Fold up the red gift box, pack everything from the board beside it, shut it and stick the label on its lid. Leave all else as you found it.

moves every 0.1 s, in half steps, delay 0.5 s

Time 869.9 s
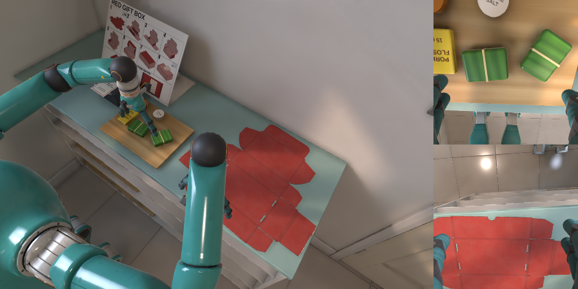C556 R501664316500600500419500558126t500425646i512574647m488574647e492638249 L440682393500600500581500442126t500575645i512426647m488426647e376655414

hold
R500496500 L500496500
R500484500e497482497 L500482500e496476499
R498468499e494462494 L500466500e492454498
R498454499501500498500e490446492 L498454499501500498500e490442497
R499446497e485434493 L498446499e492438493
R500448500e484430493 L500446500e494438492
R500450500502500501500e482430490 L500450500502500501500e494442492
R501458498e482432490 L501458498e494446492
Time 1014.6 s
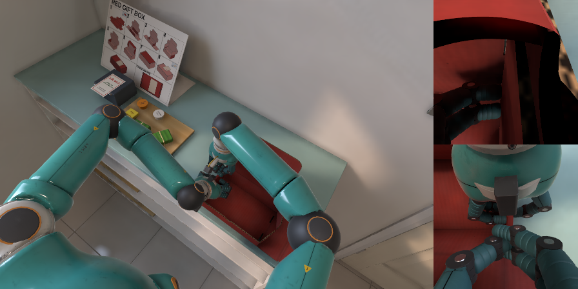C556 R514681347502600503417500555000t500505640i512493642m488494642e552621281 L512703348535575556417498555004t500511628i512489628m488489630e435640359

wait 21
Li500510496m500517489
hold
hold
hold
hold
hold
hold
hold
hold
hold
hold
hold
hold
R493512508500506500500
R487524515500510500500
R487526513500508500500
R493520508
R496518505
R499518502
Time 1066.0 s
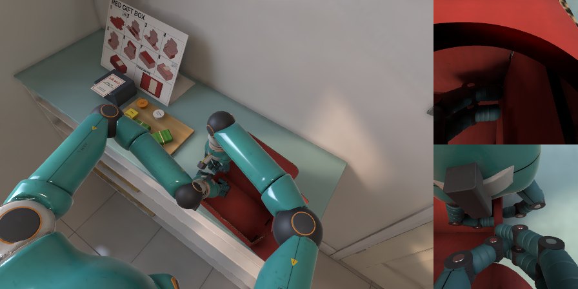C556 R510686351502600502422500562000t500503642i512496643m488495643e546626285 L511703349536574557417498555006t500512626i512490627m488488628e433640359

Rt500509495i500493498m500493497 Lt500502501m500499500
Rt500506497i500495499m500496498 Lm500499501
Rt500502499i500498501m500499500 Li500499500
Rt500499501i500501503m500501502 Lt500502501i500498501m500498502
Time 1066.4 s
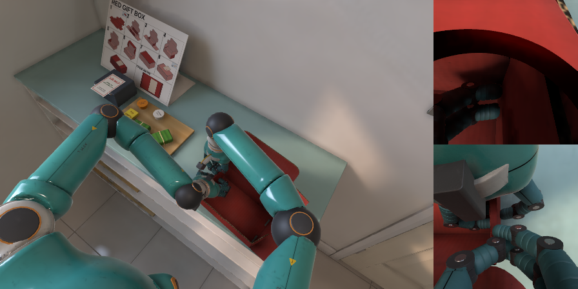C556 R510687352502600503422500562000t500506641i512494641m488492641e546626285 L511703349536574557417498555007t500512628i512489629m488487629e433640359

Rt500496502i500504503m500504503
R505520497
Lt500501500
hold
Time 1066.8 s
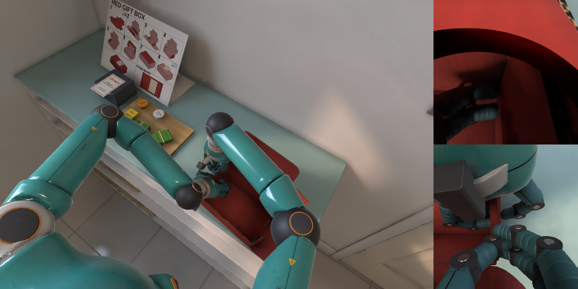C556 R510687352502600503422500562000t500506641i512494641m488492642e545626285 L511703349536574557417498555011t500515629i512486630m488486629e433641359

R505516497t500498501i500504503
R505506497t500495502i500507504m500508503
R505494497t500490503i500512505m500514504
R508482494t500486503i500515504m500516503 Lm500500499
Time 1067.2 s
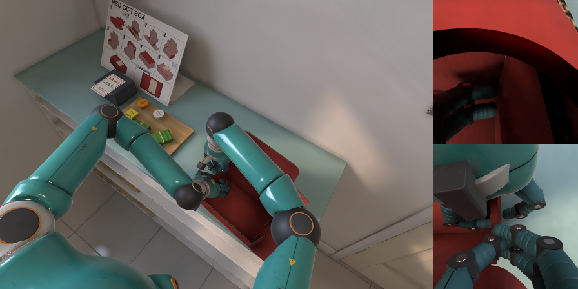C556 R510687351502600503422500562000t500504642i512494642m488493642e545626285 L511703349536574557417498555014t500516630i512485631m488484631e433641359

R511474493t500486504m500515504 Lm500501499
R511478491m500515505
R509488492
R506496494
R503500497
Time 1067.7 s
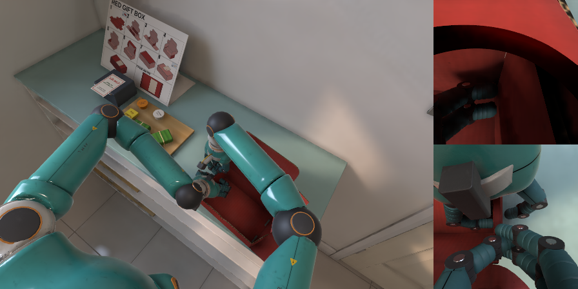C556 R510686351502600502422500562000t500504640i512497643m488495642e546626285 L511703349536574557417498555015t500517630i512484631m488484631e433641359

R503500499t500486506 Li500501499
hold
hold
Rt500486506
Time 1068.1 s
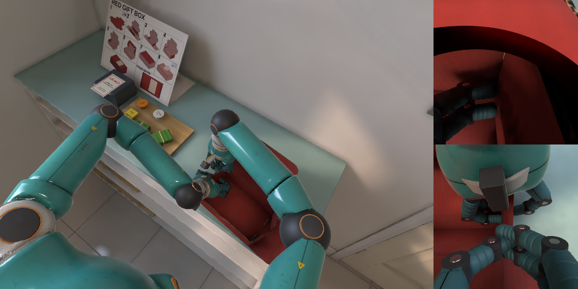C556 R513682349502600503422500562000t500504639i512497641m488495641e549624283 L511703349536574557417498555015t500517630i512484631m488484631e433640359

hold
hold
R498500499
Li500501500
Lt500499499
R500500500
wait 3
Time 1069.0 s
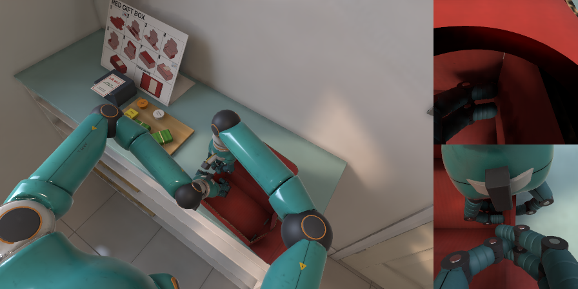C556 R513682349502600502422500562000t500503639i512497641m488495641e550624283 L511703349536574557417498555015t500517630i512484630m488484631e433640359

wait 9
Lt500499500
hold
hold
hold
Rt500485506i500514506m500516506
R500498500t500476506i500523506m500522506
hold
Rm500523507
Rm500522507
Rt500489503m500513503
hold
Lt500500499
R500500500500502500500t500504500i500496500m500495500 Lt500500499
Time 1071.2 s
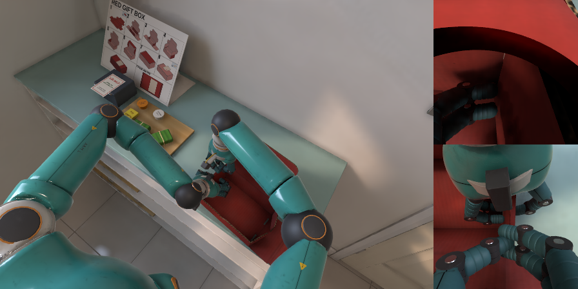C556 R513682349502600502422500562000t500497639i512505642m488500641e550624283 L511703349536574557417498555015t500516630i512484631m488484630e433640359

R501502498500506500500t500505500 L500500500500504500500t500500499
R501506496500510500500t500505500i500495500m500495500 L500500500500508500500t500499500
R503506497500508500500t500505500i500495500m500495500 L500498500500510500500t500499500
R503506499t500505500i500495500m500495500 L500498500500510500500
